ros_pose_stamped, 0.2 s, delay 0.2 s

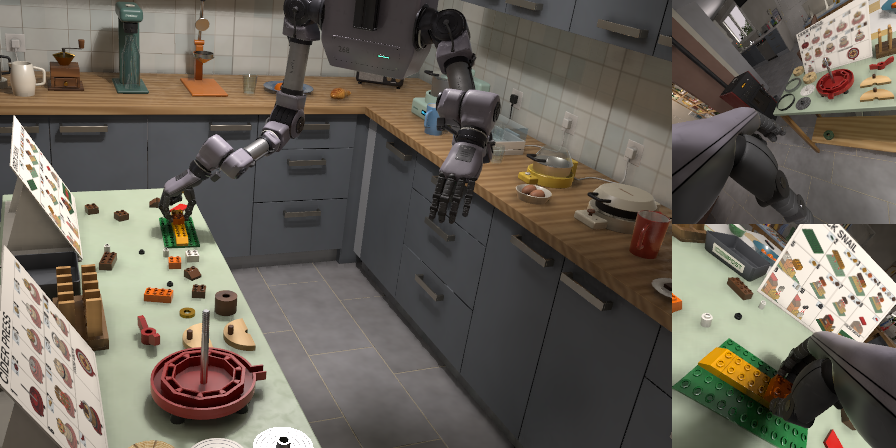R 446 -369 885, 0 0 -100, 66 -75 0, 25, tips 14 25 124, 22 65 125, 5 65 125, -12 43 56, -28 40 51. L 593 424 1178, 0 0 -100, -100 0 0, 96, tips 15 12 123, 26 -105 124, 5 -106 125, -16 -106 122, -40 -102 103. Base. Camera 1994 749 1730, -85 -35 -40, -42 90 10
right_pose: {position: {x: 0.4456, y: -0.3691, z: 0.8847}, orientation: {x: 0.937, y: 0.350, z: -0.001, w: 0.001}}
right_gripper: {position: 0.0250}
right_thumb: {thumb_x: 0.0136, thumb_y: 0.0250, thumb_z: 0.1240}
right_index: {index_x: 0.0221, index_y: 0.0649, index_z: 0.1252}
right_middle: {middle_x: 0.0050, middle_y: 0.0652, middle_z: 0.1247}
right_ring: {ring_x: -0.0118, ring_y: 0.0427, ring_z: 0.0556}
right_little: {little_x: -0.0277, little_y: 0.0401, little_z: 0.0506}
left_pose: {position: {x: 0.5931, y: 0.4240, z: 1.1781}, orientation: {x: 0.707, y: -0.707, z: 0.000, w: 0.000}}
left_gripper: {position: 0.0960}
left_thumb: {thumb_x: 0.0150, thumb_y: 0.0120, thumb_z: 0.1231}
left_index: {index_x: 0.0259, index_y: -0.1054, index_z: 0.1244}
left_middle: {middle_x: 0.0050, middle_y: -0.1062, middle_z: 0.1253}
left_ring: {ring_x: -0.0161, ring_y: -0.1063, ring_z: 0.1217}
left_little: {little_x: -0.0397, little_y: -0.1020, little_z: 0.1032}
base: {forward: 0.0000, left: 0.0000, turn_left: 0.000}

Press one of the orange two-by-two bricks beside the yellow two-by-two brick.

right_pose: {position: {x: 0.4443, y: -0.3684, z: 0.8839}, orientation: {x: 0.937, y: 0.351, z: -0.001, w: 0.002}}
right_gripper: {position: 0.0105}
right_thumb: {thumb_x: 0.0166, thumb_y: 0.0470, thumb_z: 0.1180}
right_index: {index_x: 0.0211, index_y: 0.0538, index_z: 0.1222}
right_middle: {middle_x: 0.0050, middle_y: 0.0553, middle_z: 0.1208}
right_ring: {ring_x: -0.0116, ring_y: 0.0427, ring_z: 0.0555}
right_little: {little_x: -0.0274, little_y: 0.0398, little_z: 0.0508}
left_pose: {position: {x: 0.5927, y: 0.4246, z: 1.1787}, orientation: {x: 0.707, y: -0.707, z: 0.000, w: 0.000}}
